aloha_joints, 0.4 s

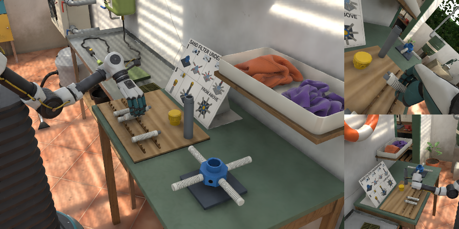R joints 30 -7 75 -51 -101 81, 508 -305 113, 0 -13 -99, 0 -99 13, 18, tips 16 30 124, 21 63 125, 4 63 125, -13 62 121, -27 60 109. Torso joints 430. Base. Camera -170 -1293 832, 56 64 -53, 75 -66 -1
[0.523, -0.114, 1.312, -0.897, -1.771, 1.408, 0.18, 0.016, 0.030, 0.124, 0.021, 0.063, 0.125, 0.004, 0.063, 0.125, -0.013, 0.062, 0.121, -0.027, 0.060, 0.109, 0.430, 0.000, 0.000, 0.000]

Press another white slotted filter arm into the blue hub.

[0.337, 0.089, 1.659, -0.607, -1.615, 1.021, 0.03, 0.016, 0.051, 0.116, 0.021, 0.051, 0.121, 0.004, 0.057, 0.123, -0.012, 0.059, 0.120, -0.027, 0.060, 0.109, 0.430, 0.000, 0.000, 0.001]
